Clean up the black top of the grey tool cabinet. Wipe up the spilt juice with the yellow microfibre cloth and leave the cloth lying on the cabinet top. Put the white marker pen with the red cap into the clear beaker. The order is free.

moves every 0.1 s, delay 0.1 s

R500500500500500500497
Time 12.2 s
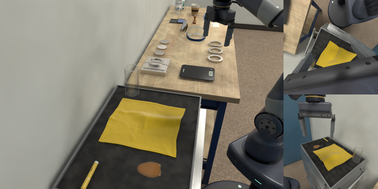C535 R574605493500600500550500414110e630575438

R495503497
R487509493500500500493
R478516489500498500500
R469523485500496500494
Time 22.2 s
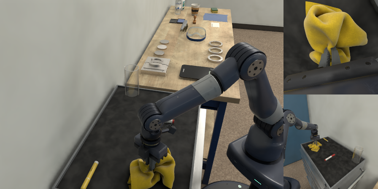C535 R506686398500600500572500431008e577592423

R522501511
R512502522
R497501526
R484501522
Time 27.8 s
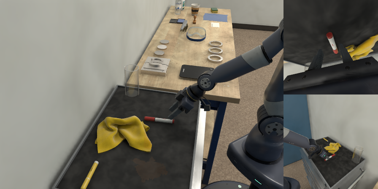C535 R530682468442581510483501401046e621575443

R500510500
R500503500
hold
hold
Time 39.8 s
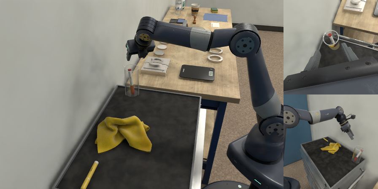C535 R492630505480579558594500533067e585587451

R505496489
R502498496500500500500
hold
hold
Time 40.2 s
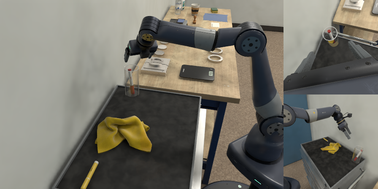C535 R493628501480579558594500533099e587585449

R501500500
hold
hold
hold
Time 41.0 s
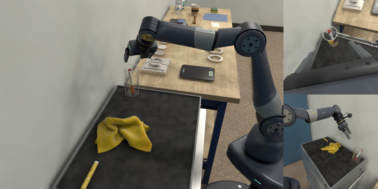C535 R493629501480579558594500533099e587585449

hold
hold
hold
hold
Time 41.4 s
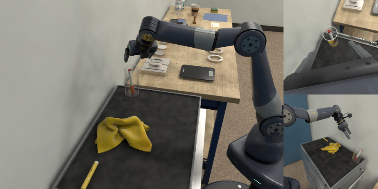C535 R493629501480579558594500533099e587585449

hold
hold
hold
hold
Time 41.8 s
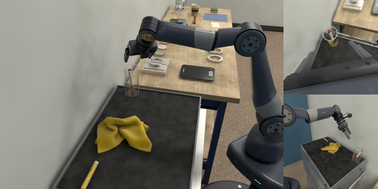C535 R493629501480579558594500533099e587585449

done
